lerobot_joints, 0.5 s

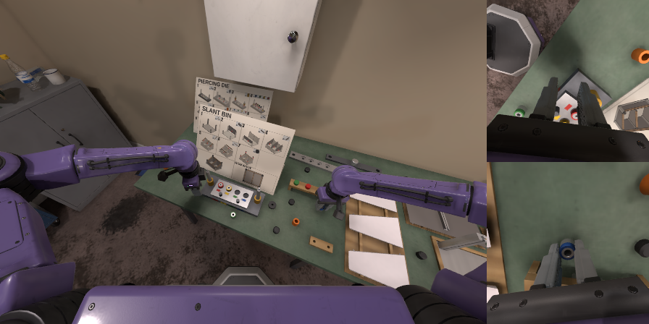R joints 121 68 29 120 -78 -67 68, 398 -323 26, 0 0 -100, 4 100 0, 23. L joints 105 49 60 115 -65 -82 4, 444 182 92, 0 0 -100, 99 13 0, 31. Torso joints 783. Base. Head 0 52. Camera 125 0 672, 62 0 -79, 0 -100 0
{"right_j1.pos": 121.1, "right_j2.pos": 67.6, "right_j3.pos": 29.0, "right_j4.pos": 119.7, "right_j5.pos": -77.7, "right_j6.pos": -66.9, "right_j7.pos": 68.2, "right_grip.pos": 24, "left_j1.pos": 104.9, "left_j2.pos": 48.8, "left_j3.pos": 60.3, "left_j4.pos": 114.7, "left_j5.pos": -64.8, "left_j6.pos": -82.3, "left_j7.pos": 4.4, "left_grip.pos": 33, "t1.pos": 782.7, "forward.pos": 0.0, "left.pos": 0.0, "turn_left.pos": 0.0, "pan.pos": 0.1, "tilt.pos": 51.9}

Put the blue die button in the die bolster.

{"right_j1.pos": 127.7, "right_j2.pos": 70.4, "right_j3.pos": 28.1, "right_j4.pos": 122.2, "right_j5.pos": -73.2, "right_j6.pos": -73.0, "right_j7.pos": 68.7, "right_grip.pos": 0, "left_j1.pos": 104.9, "left_j2.pos": 48.8, "left_j3.pos": 60.2, "left_j4.pos": 114.8, "left_j5.pos": -64.8, "left_j6.pos": -82.3, "left_j7.pos": 4.4, "left_grip.pos": 33, "t1.pos": 782.8, "forward.pos": 0.0, "left.pos": 0.0, "turn_left.pos": 0.0, "pan.pos": 0.1, "tilt.pos": 51.9}
